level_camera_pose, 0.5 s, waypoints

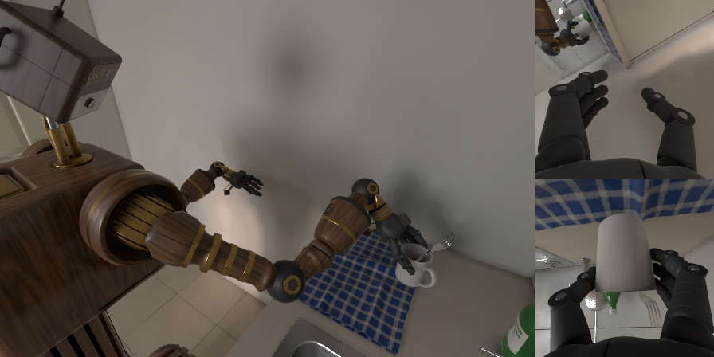R 404 543 548, 55 71 -43, 62 0 78, 72, tips 0 -46 145, 23 41 147, 0 44 147, -23 40 146. L -58 587 1033, 84 28 -46, 4 82 57, 49, tips 0 34 145, 23 -33 147, 0 -32 147, -23 -33 147. Camera 1569, -1 45 89, 100 2 0
R601636387555571457562500578072t500500500i500500500m500500500r500500500 L486647508584528454504582557049t500500500i500500500m500500500r500500500

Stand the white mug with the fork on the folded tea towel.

R595637418563571469544500590057t500529495i500482498m500484499r500485498 L485647508584528454504582557049
